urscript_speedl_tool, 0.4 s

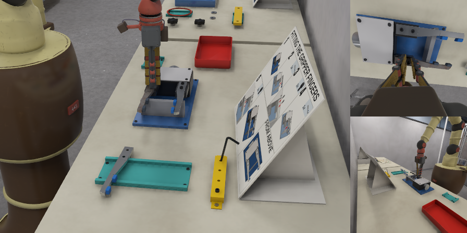R -73 603 1251, -1 100 0, 3 0 -100, 14. Base. Camera 691, -1 50 86, 100 1 0

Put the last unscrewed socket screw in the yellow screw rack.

speedl(in_tool([-0.005, 0.011, 0.000, 0.01, 0.00, 1.79]), a=5)
rq_move(228)
set_base([0.000, 0.000, 0.000])
